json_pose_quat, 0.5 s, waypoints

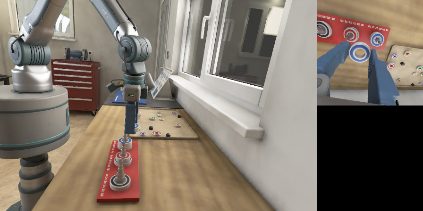R 341 -474 926, 6 9 -99, 49 86 10, 51. Base. Camera 116 -991 1156, 51 81 -27, 86 -51 9
{"arm": {"position": [0.341, -0.474, 0.926], "rotation": [0.016, 0.256, 0.965, 0.050], "gripper": 0.051}, "base": [0.000, 0.000, 0.000]}

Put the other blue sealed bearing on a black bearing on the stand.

{"arm": {"position": [0.262, -0.595, 0.914], "rotation": [0.011, 0.199, 0.979, 0.048], "gripper": 0.042}}
